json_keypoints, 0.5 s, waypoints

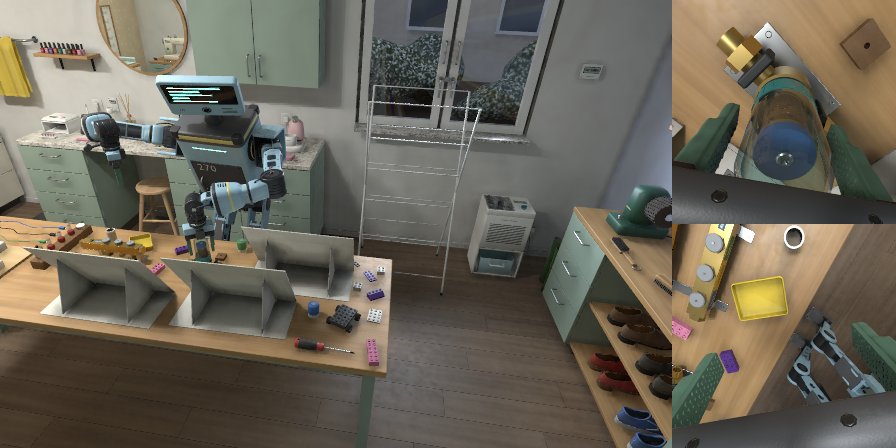R 407 -288 324, 0 -1 -100, -71 -70 0, 110. L 532 136 113, 0 0 -100, -63 78 0, 74. Base. Camera 1709 948 1057, -84 -19 -52, -24 97 3
{"right": {"points": [406.0, -287.4, 443.6, 452.8, -242.4, 323.6, 360.3, -333.8, 323.7]}, "left": {"points": [531.8, 136.4, 233.4, 502.4, 172.5, 113.3, 561.3, 99.6, 113.5]}, "base": [0.0, 0.0, 0.000]}

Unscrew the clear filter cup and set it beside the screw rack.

{"right": {"points": [406.0, -287.6, 443.7, 452.8, -242.5, 323.7, 360.3, -333.9, 323.8]}, "left": {"points": [532.0, 136.2, 233.6, 548.0, 180.0, 113.4, 515.4, 92.0, 113.7]}, "base": [0.0, -0.2, 0.000]}
